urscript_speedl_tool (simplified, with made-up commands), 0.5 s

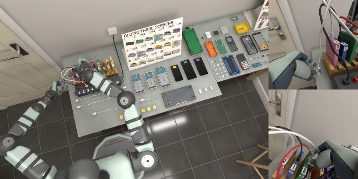R -325 1063 434, -38 93 -4, -15 -2 99, 1, tips 11 29 104, 14 46 106, 5 38 53, -8 36 47. L -440 1150 343, 53 79 32, 52 0 -86, 5, tips 13 -27 104, 14 -50 106, 5 -38 52, -8 -36 47. Base. Camera 1253, 2 96 26, 100 -2 0

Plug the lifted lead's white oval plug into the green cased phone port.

right: speedl(in_tool([-0.002, 0.000, 0.005, 0.00, 0.00, 0.00]), a=5)
right: rq_move(255)
right: set_thumb([0.000, 0.000, 0.000])
right: set_index([0.000, 0.000, 0.000])
right: set_middle([0.000, 0.000, 0.000])
right: set_ring([0.000, 0.000, 0.000])
left: speedl(in_tool([0.000, 0.000, 0.000, 0.00, 0.00, 0.00]), a=5)
left: rq_move(255)
left: set_thumb([-0.003, 0.000, 0.000])
left: set_index([0.000, 0.000, 0.000])
left: set_middle([0.000, 0.000, 0.000])
left: set_ring([0.000, 0.000, 0.000])
set_base([0.000, 0.000, 0.000])
